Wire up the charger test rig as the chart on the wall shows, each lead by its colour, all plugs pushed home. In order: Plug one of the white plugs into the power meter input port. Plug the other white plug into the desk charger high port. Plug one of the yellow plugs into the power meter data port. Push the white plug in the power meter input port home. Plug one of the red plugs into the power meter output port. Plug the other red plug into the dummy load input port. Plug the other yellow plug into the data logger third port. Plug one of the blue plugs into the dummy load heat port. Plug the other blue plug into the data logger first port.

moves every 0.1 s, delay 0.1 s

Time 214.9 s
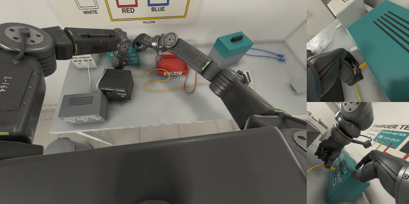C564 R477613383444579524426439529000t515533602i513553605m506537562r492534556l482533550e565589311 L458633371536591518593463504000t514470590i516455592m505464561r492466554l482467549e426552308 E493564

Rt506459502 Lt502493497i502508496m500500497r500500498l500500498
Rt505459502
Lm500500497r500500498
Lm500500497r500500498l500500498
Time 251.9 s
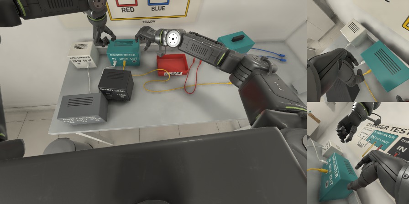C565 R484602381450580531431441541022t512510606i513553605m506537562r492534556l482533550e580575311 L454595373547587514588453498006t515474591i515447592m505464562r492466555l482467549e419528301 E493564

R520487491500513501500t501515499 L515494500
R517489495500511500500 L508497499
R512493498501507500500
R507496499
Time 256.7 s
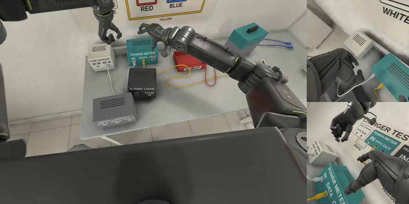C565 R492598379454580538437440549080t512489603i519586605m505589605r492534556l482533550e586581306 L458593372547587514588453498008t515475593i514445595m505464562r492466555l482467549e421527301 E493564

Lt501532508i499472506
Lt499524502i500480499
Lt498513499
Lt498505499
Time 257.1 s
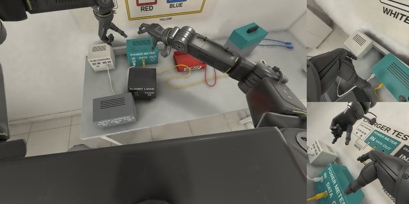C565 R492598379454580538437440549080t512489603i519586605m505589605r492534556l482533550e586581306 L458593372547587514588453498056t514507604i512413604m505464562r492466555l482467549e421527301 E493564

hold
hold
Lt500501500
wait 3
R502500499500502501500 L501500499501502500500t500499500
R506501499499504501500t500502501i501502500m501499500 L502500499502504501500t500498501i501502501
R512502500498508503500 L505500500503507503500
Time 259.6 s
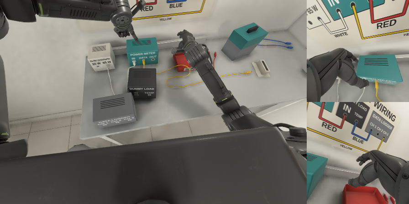C564 R534607385474579556527450582058t513506605i520579606m505575605r491534555l482533549e579611281 L476593379530594514557494418039t513497605i513428605m505464562r492466556l482467550e426524302 E493564

R532509504495523508500t501513499i500498501m500492499r500500499l500500499 L513499503509519506500t500496500i500504500
R532509503495523508500t500501500i500498499m500498500r500501500l501500500 L513499503509519506500t500496500
R532508503495523507500t500499500i500493499m500498500r500500501 L513500503509519506500i500504500
R532506503495522507500i500493499r500500501l500500501 L513500503509520506500t500496500
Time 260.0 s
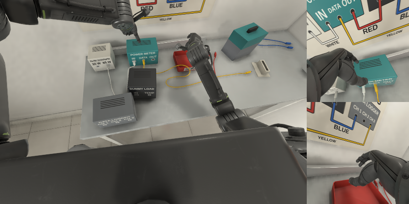C564 R544610386480580557549457576049t513511605i520576606m505570605r492534555l482533550e575613280 L480593380527595517540505408033t513493605i513432605m505464562r492466556l482467550e426525302 E493564

R532506503495522507500t500509499i500502500m500495499r500500499l500500499 L513499503509520506500t500496500i500504500
R533505504495522507500t501521497i499499501m500490499r500500497l500500498e489498510 L514499503509520507500t500496500
R534506504495522507500t500502500i500496500m500498501r500500499l501500500 L514499502509520507500t500496500i500504500e496512502
R534506504495522507500i500495500m500501501r500500501l500500501 L514499502509520507500t499496500
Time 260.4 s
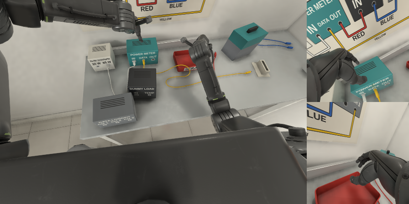C564 R556612387488582557570467563035t513521604i519574606m505564604r492534554l482533549e571614282 L485593381524595520517517403026t513488605i513436605m505464562r492466556l482467550e426526303 E493564

R533505504495523507500t499492501i501493499m500501501e481496514 L513498502508519506500t499496500i499505500
R532505504495522507500e475496515 L512498502508519506500t500496500i500503500
R532506504495522508500t500501500i500499500m500497500e472495517 L513499502509520506500t500496500i500505500
R531507503494522508500i499500500m500499500e477492519 L513500502509520506500t500495500
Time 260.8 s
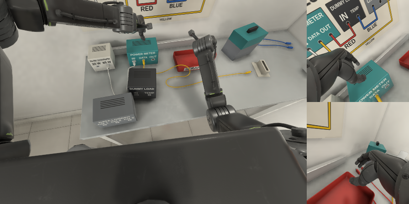C564 R568615389495584554587477544039t512514605i520566605m505565606r492534555l482533550e566613285 L490593383521595524493526404019t513484605i513440605m505464562r492466556l482467550e426528303 E493564

R530507504494522507500t501507499i499497500m500497499e482488521 L514501502509520506500t500495500i500505500
R531506505495522507500t500502500i500498500m500498500e480485523 L514501502508520506500t500495500
R531505505495522507500t500503500i500495500m500496500e476482525 L514500502508519506500t501492498i501509498r500500499l500500499
R532506505495522507500t500502500i500498500m500499500e475478528 L512499502508518506500t502481494i503520493m500500498r500500498l500500498e504508503
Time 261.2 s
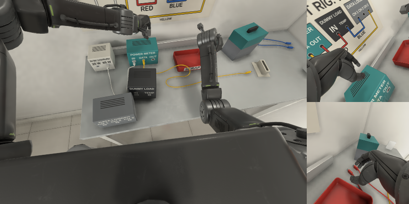C565 R580618391500587549598489519032t513518604i520564605m505561605r492534555l482533550e557608293 L495594384520594529465535413009t513477604i513446605m505464562r492466556l482467550e427530304 E493564

R531507505494522507500t501511498i500494499m500495498r500500498l500500499e480474529 L510499502507515505500t500498500i500501500m500500501r500500499l501500500e502510503
R528509506495521507500t500501500i500498500m500498500r500499500l501500500e488472529 L507499501505511503500t500499500i499500500m500500499l501500500e501510503
R524512506495519506500t500501500i500498500r500500501e496472527 L505499501504508502500t499507503i498491503m500500501r500500501l500500501e502507503
R518518505497514504500t500507498i500495499m500495499r500500499l500500499e502478519 Le502504501
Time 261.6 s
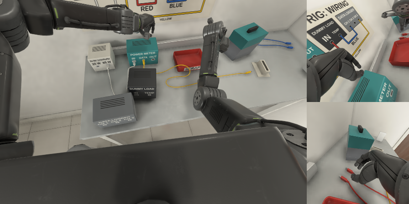C565 R590621392504590543600497497023t513523604i520560605m505558605r492533555l482533550e552602300 L498593385520593532452538421000t514471603i514452604m505463562r492466555l482467549e428532305 E493564

R511523504498509503500t499500500i500499500m500499500r500501500l500500501 Lt499503501
R505522503t500507499i500496500m500496499r500500499l500500499
R502518502t499494502i500501501m500502501r500500501l500500501
R501510501t500495501m500502501 Li500499500
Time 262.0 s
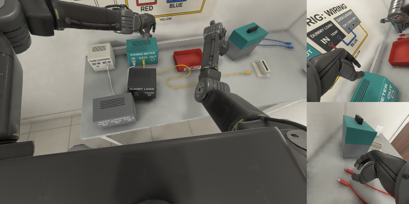C565 R593629394505591540599500487017t513526604i520556605m505555604r492534555l482533550e553596305 L498594385520592533449539423006t513474604i513448605m505463562r492466555l482467550e427533305 E493564

R500504500
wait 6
R499498499
hold
hold
hold
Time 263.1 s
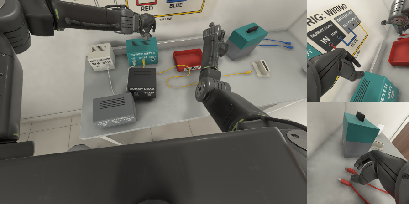C565 R594630395505591540599501487024t513521604i520558606m505558605r492534555l482533550e553596305 L498594385520592533450539423006t513474604i513447605m505463562r492466555l482467550e427533305 E493564

R496499500
R491499503500499500500
R485500507499498500500
R481502509 L499499499
R484507507499498500500
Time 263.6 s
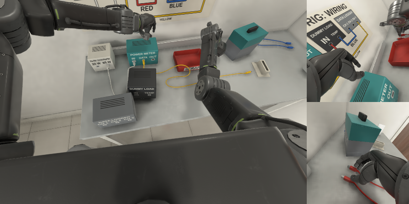C565 R590631397504592540599500488024t513521604i520558606m505558605r492534555l482533550e552594307 L498594385520592533450539423006t513474604i513447605m505463562r492466555l482467550e427533305 E493564

R490511504
R496514501
R499514499
R500511498500500500500
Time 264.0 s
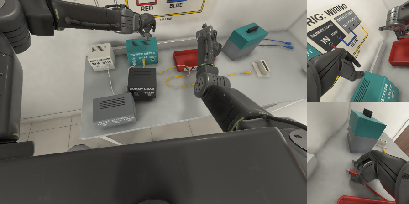C565 R587635398504592539599500490024t513521604i520558606m505558605r492534555l482533550e552593308 L498593385520592533450539423006t513474604i513447605m505463562r492466555l482467550e427533305 E493564

R500507498
hold
hold
hold
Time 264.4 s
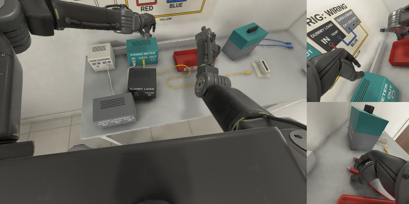C564 R587637398504592539599500489024t513521604i520558606m505558605r492534555l482533550e552592308 L498593385520592533450539423006t513474604i513447605m505463562r492466555l482467550e428533305 E493564

Rt500503500i500497500m500497500
R500499498t500504499m500498499
Rt501511498i500494499m500495499r500500498l500500498
Rt501517495i499492497m499492497l501500498
R499498498t502518494i499491497m499491497r500500497
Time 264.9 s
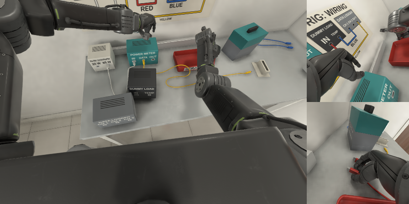C565 R587637398504592539599500490016t513525604i520554605m505555604r492534555l482533550e552592308 L498593385520592533450539423006t513474604i513447605m505463562r492466555l482467550e428533305 E493564

Rt499493502i501503501m500502501r500500501l500500501
Rt499489504i501505502m501505503
Rt499488503
Rt500504499i500498499m500498499
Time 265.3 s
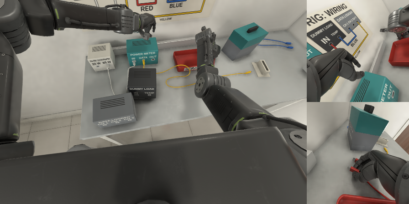C565 R587637398504592539599500490016t513526605i520554605m505554605r492534555l482533550e552593308 L498593385520592533450539423006t513474604i513447605m505463562r492466555l482467550e428533305 E493564

R500499498t501517495i499491497m499492497r500500498l501500498
Rt502524492i498488497m499489496
Rt502517493r500500497
Rt502514494i499492497m500493497l501500498
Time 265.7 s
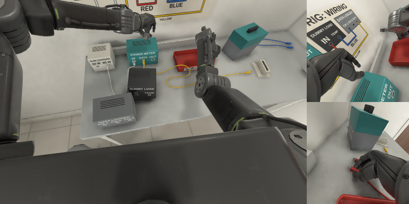C565 R587637398504592539599500490004t513533603i520550604m505550604r492534553l482533548e552593308 L498593385520592533450539423006t513474604i513447605m505463562r492466555l482467550e427533305 E493564

Ri499491497m500492497r500500498
Rr500500498l500500498
Rr500500498l500500498
hold
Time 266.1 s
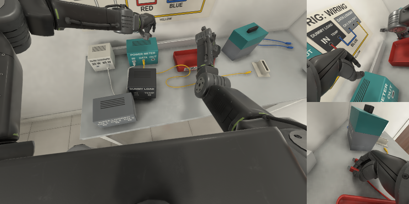C565 R587637398504592539599500489003t513534603i520550605m505549604r492534551l483533546e552593308 L498593385520592533450539423006t513474604i513447605m505463562r492466555l482467550e428533305 E493564

Rr500500498l500501498
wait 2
R500495498
R500490498m499492496r500501499l500501499
R501483497501499500500
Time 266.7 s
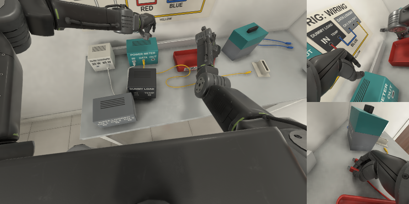C565 R587637398504592539599500489003t513534603i520550605m505549604r492533548l482534544e552593308 L498593385520592533450539423006t513474604i513447605m505463562r492466555l482467550e428533305 E493564

R501479496502497500500
R501478493506494501500
R500479490511490501500t501514494r499501499
R499481487514486502500
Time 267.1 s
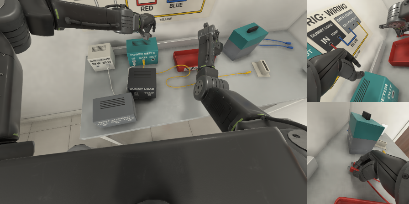C565 R588630397501590543600501494003t513534603i520550605m505549604r492534548l482535543e551598303 L498593385520592533450539423006t513474604i513447605m505463562r492466555l482467550e428533305 E493564

R499481486516484501500
R500481485517484501500
R500481486517484502500e510526468
R497482485516485503500e519523469
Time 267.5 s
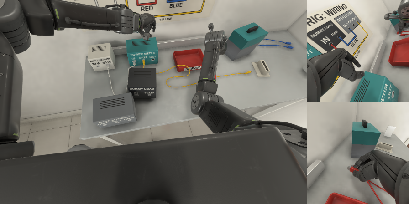C565 R587624394492583556599503510003t513534603i520549605m505549604r491535547l482535543e551607295 L498593385520592533450539423006t513474604i513447605m505463562r492466555l482467550e428533305 E493564

R494482486515485504500e525520470
R487483485513486507500e525516472
R480484485511487510500t500513495i498491496r500501500e523512476
R471486484508489514500e521509479
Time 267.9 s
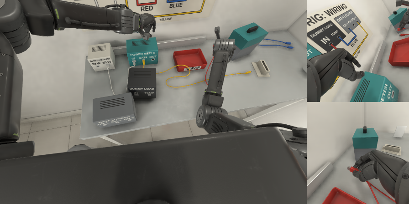C565 R585618390478571567596504527003t513534603i520549605m504549604r491535547l482535543e557614285 L498593385520592533450539423006t513474604i513447605m505463562r492466555l482467550e427533305 E493564

R465488484505491517500e521506482
R459490483503492519500e519504485
R455492482501492521500t502515494e512504487
R452494481499492522500e508504489
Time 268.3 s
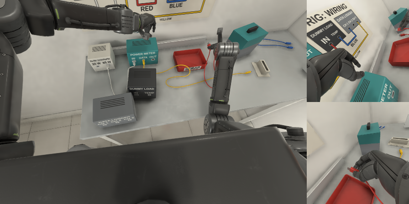C564 R574614385460560569591518538003t512533603i519548604m504548604r491536547l482535543e564617278 L498594385520592533450539423006t513474604i513447605m505463562r492466555l482467550e428533305 E493564

R451494482498492523500e503504491
R450493482498493523500e504502492
R450493483498493523500e507501493
R451494484498493523500e507501493
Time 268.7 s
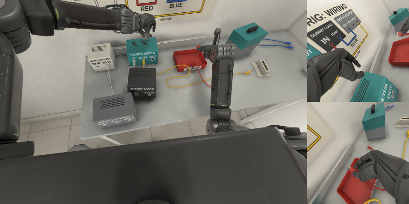C564 R557611379440548564580540545003t512533603i519548604m504549604r491536547l482535543e566618274 L498593385520592533450539423006t513474604i513447605m505463562r492466555l482467550e428533305 E493564

R451496485497493522500e505501495
R454498487496493522500e507499498 L500502499
R456500489494494521500e511497502 L500506499
R461502490491494519500e512495506 L500513499
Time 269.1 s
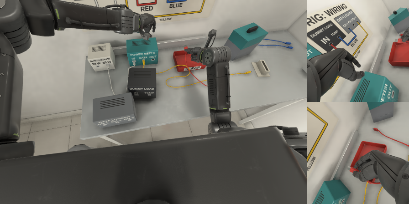C564 R539609373424531557561562549003t512533603i519548604m504549604r491536547l482535543e568619272 L498594385520592533450539423006t513474604i513447605m505463562r492466555l482467550e428534305 E493564

R464504491488494518500e510494509 L500519499
R467506493486495517500e507493513 L499526499
R469508495484495516500e506492516 L499531498
R471509496482495515500e505490518 L499533498
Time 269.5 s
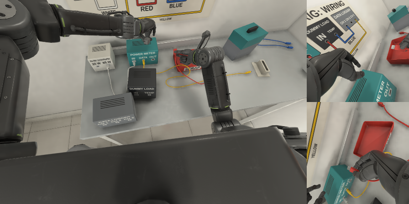C564 R527610371416522550546577544003t512533603i519548604m504549604r491536547l482535543e571617274 L498599386520592533449539423006t513474604i513447605m505463562r492466555l482467550e427538306 E493564

R471510497482495514500e504489519 L500532498
R471510496481495514500e503489519 L501525498
R471510496482495514500e502490519 L500517498
R471510496482495514500e500490519 L500509499
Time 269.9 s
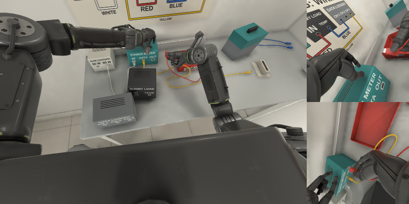C565 R517613369410516541529591529003t512533603i519548604m504549604r491536547l482535543e572615279 L498610385520592533450538423006t513474604i513447605m505463562r492466555l482467550e427549306 E493564

R472511497482495513500e498490518 L499506499
R473514499483495512500e497490517
R476517501484495511500e498491516 Lt500504501
R482521502488497509500e500492512
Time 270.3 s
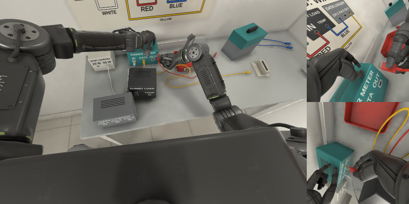C564 R506617368406508532512599509003t512533603i519548604m504549604r491536547l482535543e572611286 L498612386521592533450539423003t513471603i513447605m505463562r492466555l482467550e427551307 E493564

R489525503491498506500e502494509 Lt500506502
R495527505t503517493i500492498e500496505
R499527505 Lt500507502
R500521504 Lt500508502
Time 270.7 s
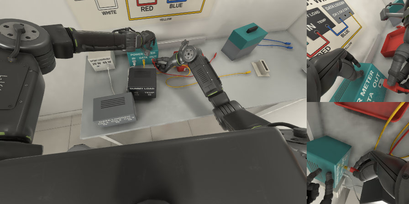C564 R502624369404504529505600500003t512533603i519549604m504549604r491536547l482535543e572609288 L498612386520592533450539423003t513471604i513447605m505463562r492466555l482467550e427550307 E493564

R500514502
R500507501 Lt500509502
Lt499509502
Lt499510502
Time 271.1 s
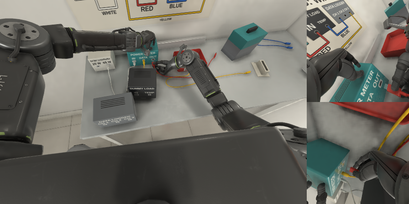C564 R502630370404504529504600499003t513533603i520549605m505549604r491536547l482535543e571610288 L498612386520592533450539423004t513471604i513447605m505463562r492466555l482467550e427550307 E493564

hold
Lt499511502
hold
Lt499512502
hold
R501501501 Lt499513502
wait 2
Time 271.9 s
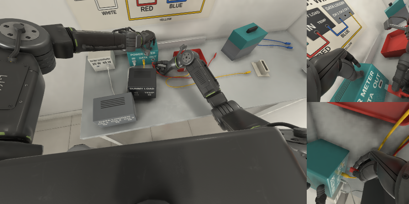C564 R502630370404505529505600499003t513533603i520549605m505549604r491536547l482535543e571610288 L498612386520592533450539423005t513473604i513447605m505463562r492466555l482467550e427550307 E493564

Lt499514502
Lt499514503
R500500500
Lt499515502
R500500502 L500507500t499515502
R499501505500501501500 L500508500t499516502
R499501507 L500509500
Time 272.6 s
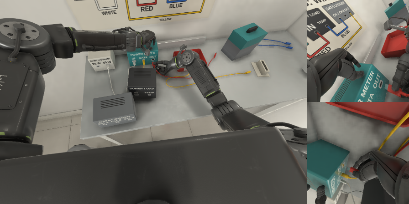C564 R502630371404505529505600499003t513533603i520549605m505549604r491536547l482535543e571610288 L498612386521592533450539423005t513473604i513447605m505463562r492466555l482467550e427550307 E493564

R500501508500501501500 L500510500
R500501507500501501500 Lt500517502
L501510501
L501510501t500519502
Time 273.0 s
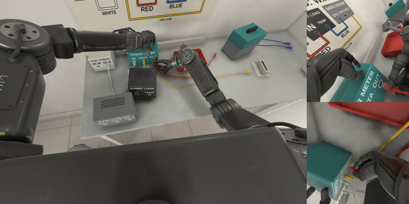C564 R502631373405503530503600499003t513533603i520549605m505549604r491536547l482535543e570609290 L498612386521592533450539423004t513472604i513447605m505463562r492466555l482467550e427551308 E493564

hold
Lt500520502
hold
Lt500521502
hold
Lt500522502
R500501501
hold
Lt500522502
hold
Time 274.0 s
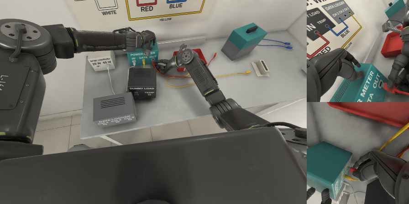C564 R502631374405503530503600499003t513533603i520549605m505549604r491536547l482535543e569609290 L498612386520592533450539423005t512473603i513447605m505463562r492466555l482467550e428550308 E493564

hold
R500500501499500500500 L500510500t500522503
R500499502
R500499504
R500500505
R500501504 Lt501523502
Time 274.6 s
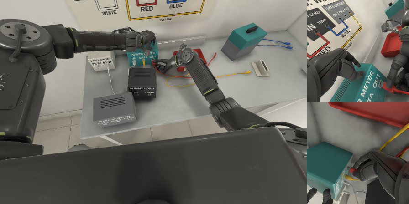C564 R502631374405503530503600499003t513533603i520549605m505549604r491536547l482535543e569609291 L498612386521592533450539423004t513472604i513447605m505463562r492466555l482467550e428551308 E493564

R500501503
Lt501524502
Lt500524502
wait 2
R500500502t504526487i497486494m500487494
R499500503t505531482i497484492m500484492 L501512500
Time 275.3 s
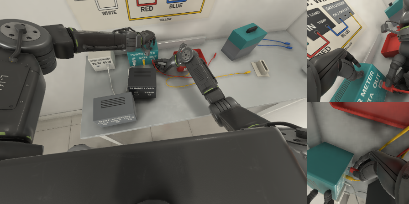C564 R502631375405503530503600499003t512533603i520548605m505549604r491536547l482535543e568608292 L498612386520592533450539423004t513472604i513447605m505463562r492466555l482467550e428551308 E493564

R499500505i497483492 Lt500525502
R498500507t505532481
R498499507m501484492
R497499506
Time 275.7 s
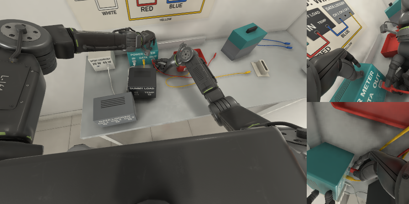C564 R502631376405503530503600498002t511533603i521547605m502548604r491536547l482535543e568608293 L498612387520592533450539423004t513472604i513447605m505463562r492466555l482467550e428551308 E493564

hold
R498498505i495483492m497482490 Lt501526502
hold
R498498505
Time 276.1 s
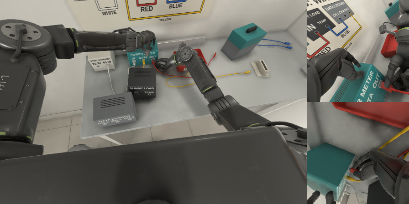C564 R501631376405504530503600498001t511534603i522547605m508549605r491536547l482535543e567608294 L498612387520592533450539423004t512472604i513447605m505463562r492466555l482467550e428551308 E493564

hold
hold
R498498506 L500514501t502527501
hold
R497498508
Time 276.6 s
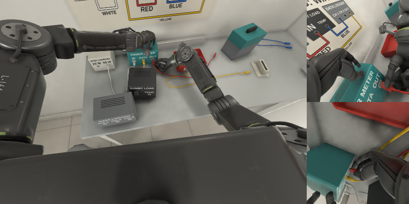C564 R501631377405504530503600498001t510534603i524547604m507549605r491536547l482535543e567608294 L498612387520592533450539423004t512472603i513447605m505463562r492466555l482467550e428551308 E493564

R496498510
R496498511 L501513500t502527503
R496498511
hold
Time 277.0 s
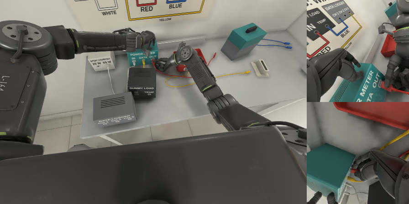C564 R501631378405504529503600497000t508535603i524546604m507549605r491536547l482535543e566607295 L498612387520592534450539423004t512472602i513447605m505463562r492466555l482467550e427551309 E493564

Lt503528503
hold
Lt504529503
hold
Lt505529503
R495497508
hold
R495497506
R496498504 Lt506530502
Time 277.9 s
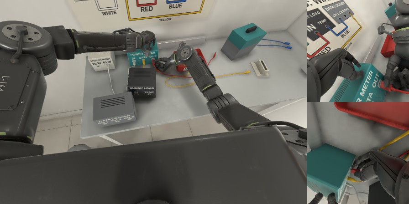C564 R501631378405504530504600497000t508535603i524546604m507549605r491536547l482535543e566607295 L498612387520592534450539423003t512471603i513447605m505463562r492466555l482467550e427551309 E493564

R497498502
R498498500
R499498500
R499498500
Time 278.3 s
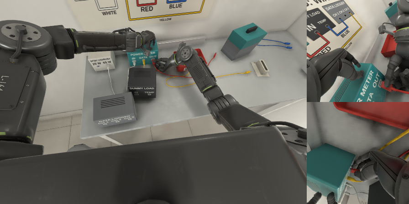C564 R502631377405504530503600497001t509534603i525547605m507549605r491536547l482535543e567607294 L498612387520592533450539423004t513472604i513447605m505463562r492466555l482467550e427551308 E493564

Rt507529484i492486494m497483491 Lt504530501
Rt505516493i493492496m498491495r500500501l500500502
Rt503498500i496500499m498500499r500499505l501498506 Lt503531501
Rt503491502i499504500m499503500r500498508
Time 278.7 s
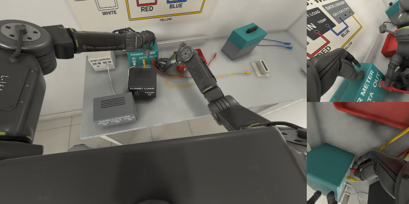C564 R502631377405504530503600498002t509534603i522548605m506549605r491536547l482535543e567608293 L498612387520592533450539423004t515472603i513447605m505463562r492466555l482467550e428551308 E493564

Rt504491501i499504500m499504500l500499503 Lt502530502
Rt503492501i499504500l500500502
Rt501497500
Rt499500500i500500501 Lt501530502
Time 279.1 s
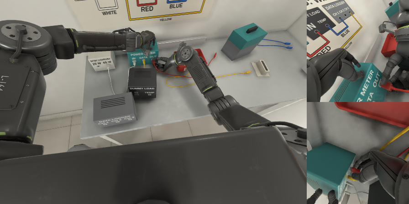C564 R501630377405503530503600499015t513525604i520553605m505552605r492534555l482533549e567608293 L498612386521592533450539423004t514472602i513447605m505463562r492466555l482467550e428551308 E493564

R500501499i500499500l500500501
R499501497i500499500 Lt501529503
R498501496t500504501i500495500m500496501 Lt501528503
Rt500504500m500496500 Lt501527503
